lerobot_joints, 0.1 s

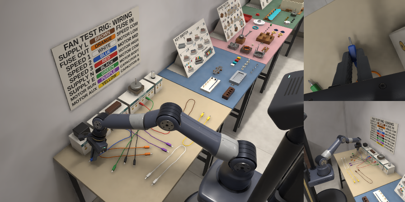R joints -23 68 37 21 64 -64, 669 334 843, 6 37 -93, 98 -18 0, 11. Torso joints 448. Base. Camera -7 726 1906, 45 -58 -68, -79 -61 0
{"j1.pos": -22.8, "j2.pos": 68.2, "j3.pos": 36.6, "j4.pos": 20.5, "j5.pos": 64.3, "j6.pos": -64.2, "grip.pos": 10, "t1.pos": 448.1, "forward.pos": 0.0, "left.pos": 0.0, "turn_left.pos": 0.0}

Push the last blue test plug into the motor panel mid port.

{"j1.pos": -22.2, "j2.pos": 66.2, "j3.pos": 37.0, "j4.pos": 20.4, "j5.pos": 66.2, "j6.pos": -64.2, "grip.pos": 0, "t1.pos": 448.0, "forward.pos": 0.0, "left.pos": -0.2, "turn_left.pos": 0.0}
